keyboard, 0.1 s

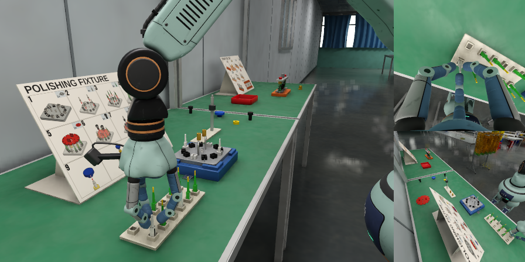R -82 291 448, 0 100 0, 47 0 89, 17, tips 0 -16 146, 14 8 147, -14 8 146. Base. Camera 347, 0 29 96, 100 0 0

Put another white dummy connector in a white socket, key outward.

> a1 f3 x8 thumb 0 -1 -1 index -1 -1 -2 middle 1 0 -2
